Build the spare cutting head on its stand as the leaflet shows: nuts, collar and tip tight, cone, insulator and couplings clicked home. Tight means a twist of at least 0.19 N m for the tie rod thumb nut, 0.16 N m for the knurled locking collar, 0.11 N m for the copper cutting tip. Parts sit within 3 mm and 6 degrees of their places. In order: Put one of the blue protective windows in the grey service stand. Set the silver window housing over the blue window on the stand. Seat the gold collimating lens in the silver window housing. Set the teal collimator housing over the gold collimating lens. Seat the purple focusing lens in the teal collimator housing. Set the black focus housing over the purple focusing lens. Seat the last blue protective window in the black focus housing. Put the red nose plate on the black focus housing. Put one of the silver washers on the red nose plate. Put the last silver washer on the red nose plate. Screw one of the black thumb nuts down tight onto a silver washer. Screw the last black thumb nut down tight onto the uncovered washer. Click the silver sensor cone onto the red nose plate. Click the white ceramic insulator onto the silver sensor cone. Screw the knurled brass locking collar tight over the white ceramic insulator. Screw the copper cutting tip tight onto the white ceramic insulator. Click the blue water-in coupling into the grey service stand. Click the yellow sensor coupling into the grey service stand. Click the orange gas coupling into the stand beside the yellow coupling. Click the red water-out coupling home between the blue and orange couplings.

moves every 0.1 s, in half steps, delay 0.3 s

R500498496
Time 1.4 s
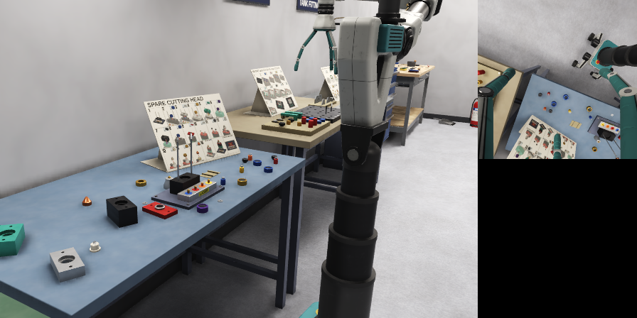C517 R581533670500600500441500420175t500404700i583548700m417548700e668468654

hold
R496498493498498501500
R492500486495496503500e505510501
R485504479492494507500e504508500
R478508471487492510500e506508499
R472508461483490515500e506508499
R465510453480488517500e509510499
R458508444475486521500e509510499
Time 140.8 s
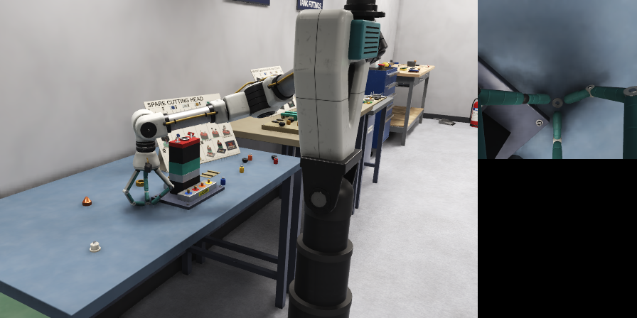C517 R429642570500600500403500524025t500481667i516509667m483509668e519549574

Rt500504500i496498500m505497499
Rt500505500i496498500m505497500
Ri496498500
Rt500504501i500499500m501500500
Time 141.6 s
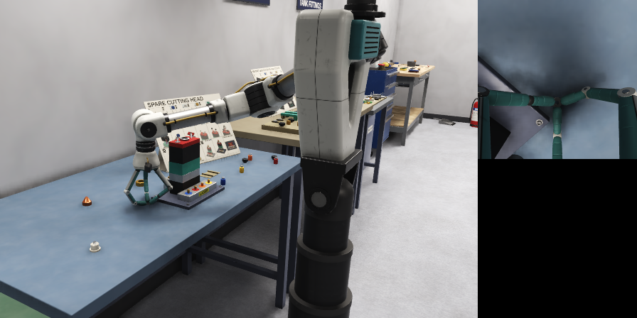C517 R429642570500600500403500524011t500489668i511507668m490506668e519549574

Rt500506497i491496495m509495495
hold
hold
hold
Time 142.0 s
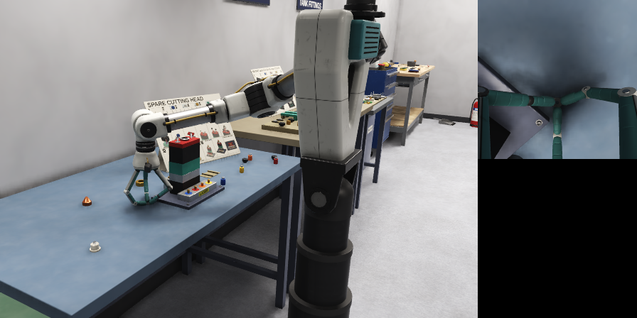C517 R429642570500600500403500524011t500489667i511506668m490506668e519549574

hold
R501482497502498499500
R499462498502492499500
R494430501500480500500
R491408504500468500500
R488390507500460500500
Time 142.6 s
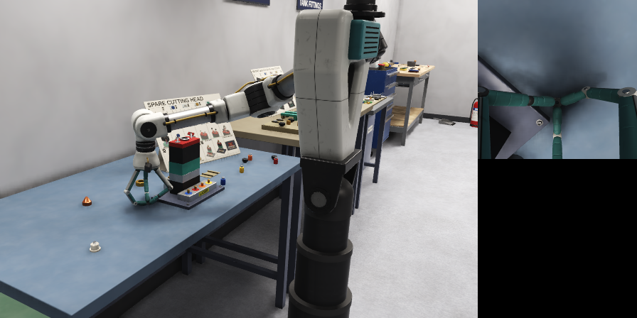C517 R429641570500600500403500524011t500489667i511506668m490506668e519549574

R489382509500454500500
R490378511500452500500
R491378515500450500500e491434524
R495378519500450500500
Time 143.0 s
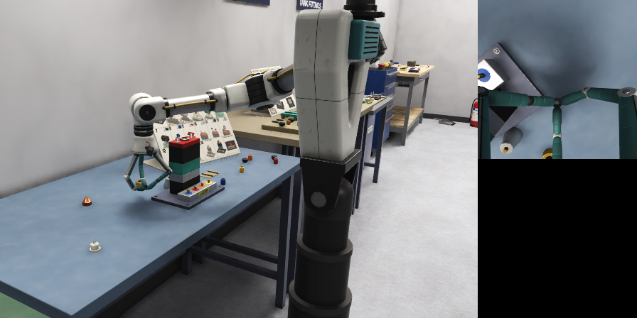C517 R427627571500600500400500507011t500489667i511506668m490506668e519544577

R502380523499450498500
R515386530499450498500
R531392541499452498500
R548406549500452500500
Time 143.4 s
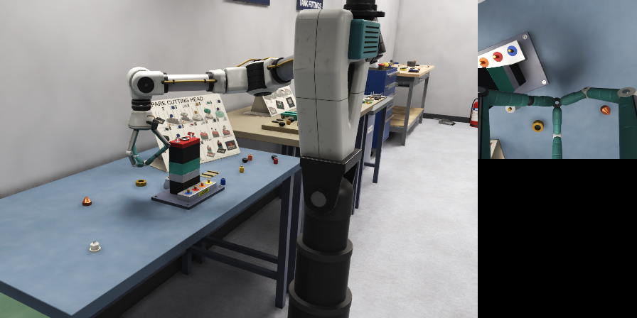C517 R426608574499600500402499479011t500489667i511506668m490506668e518534581

R563418560502452499500
R577436562502450499500
R586446563502450499500
R594462564499450498500e591472543
